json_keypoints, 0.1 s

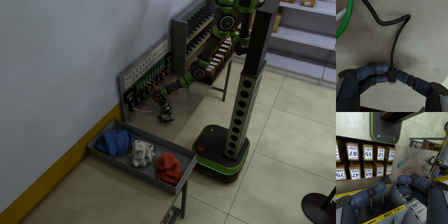R 299 -322 367, 11 46 -88, -24 87 43, 22, tips 0 -20 130, 12 18 131, -12 19 130. L 353 456 9, 2 9 -100, -98 -18 -4, 11, tips 0 15 127, 12 -14 130, -12 -14 130. Base. Camera -399 1796 1490, 36 -65 -67, -87 -48 1
{"right": {"points": [286.0, -377.1, 472.8, 303.7, -340.1, 358.1, 293.6, -303.7, 375.9], "thumb": [0.0, -20.0, 129.5], "index": [11.5, 18.4, 130.6], "middle": [-11.5, 19.1, 130.4]}, "left": {"points": [350.6, 445.0, 128.2, 337.7, 453.2, 8.1, 368.5, 458.7, 9.2], "thumb": [0.0, 14.6, 127.3], "index": [11.5, -14.2, 130.1], "middle": [-11.5, -13.7, 130.2]}, "base": [0.0, 0.0, 0.000]}

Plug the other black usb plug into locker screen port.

{"right": {"points": [286.3, -376.8, 472.7, 304.0, -339.7, 358.0, 294.0, -303.5, 375.7], "thumb": [0.0, -20.2, 129.6], "index": [11.5, 18.7, 130.7], "middle": [-11.5, 19.2, 130.5]}, "left": {"points": [351.3, 446.4, 132.1, 343.9, 455.5, 12.2, 363.5, 459.1, 13.0], "thumb": [0.0, 7.6, 124.2], "index": [11.5, -7.2, 126.6], "middle": [-11.5, -6.7, 126.7]}}
